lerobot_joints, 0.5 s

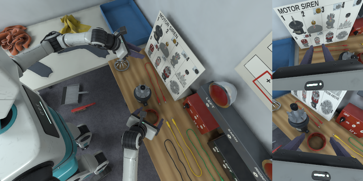R joints 21 43 -28 128 -144 78 26, 501 -182 80, 62 25 -74, 37 -93 0, 112. L joints 67 28 -54 99 -138 80 39, 642 95 204, 68 -20 -71, -29 -96 0, 38. Torso joints 380. Camera 315 -327 865, 24 35 -90, 80 -60 -2
{"right_j1.pos": 21.2, "right_j2.pos": 43.3, "right_j3.pos": -28.0, "right_j4.pos": 127.7, "right_j5.pos": -144.3, "right_j6.pos": 77.5, "right_j7.pos": 25.7, "right_grip.pos": 87, "left_j1.pos": 66.6, "left_j2.pos": 28.3, "left_j3.pos": -54.5, "left_j4.pos": 98.6, "left_j5.pos": -138.0, "left_j6.pos": 80.4, "left_j7.pos": 38.7, "left_grip.pos": 30, "t1.pos": 380.0}

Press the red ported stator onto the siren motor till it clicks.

{"right_j1.pos": 16.2, "right_j2.pos": 42.6, "right_j3.pos": -30.0, "right_j4.pos": 124.2, "right_j5.pos": -149.1, "right_j6.pos": 70.6, "right_j7.pos": 24.7, "right_grip.pos": 87, "left_j1.pos": 66.6, "left_j2.pos": 28.3, "left_j3.pos": -54.5, "left_j4.pos": 98.6, "left_j5.pos": -138.0, "left_j6.pos": 80.4, "left_j7.pos": 38.6, "left_grip.pos": 30, "t1.pos": 380.0}
